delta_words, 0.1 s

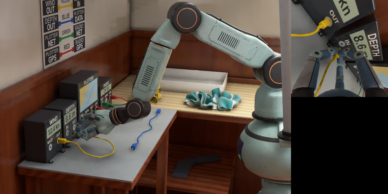R -232 606 1569, -86 45 24, 1 -45 89, 5, tips 0 -13 145, 3 2 141, -12 9 145. Base. Camera 1487, 1 29 96, 100 -2 0

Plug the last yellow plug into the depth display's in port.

R left 5 down 2 away 1 ccw 1 open 1t499519489i490495493m521479482 B500500500
